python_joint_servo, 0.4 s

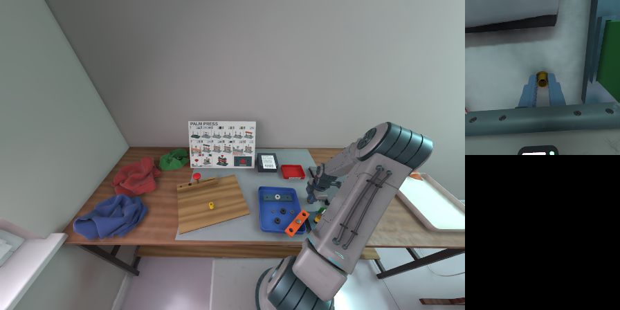R joints 45 44 15 110 -21 29 -105, 463 -265 819, 0 0 -100, -100 1 0, 16. Torso joints 535. Base. Head 0 42. Camera 7 150 1553, 74 0 -67, 0 -100 0
arm.servo_j([0.783, 0.771, 0.255, 1.912, -0.368, 0.501, -1.831])
arm.gripper.move(0.016)
torso.move(0.535)
base.move(0.000, 0.000, 0.000)
head.move(0.002, 0.734)

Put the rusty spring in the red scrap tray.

arm.gripper.move(0.034)
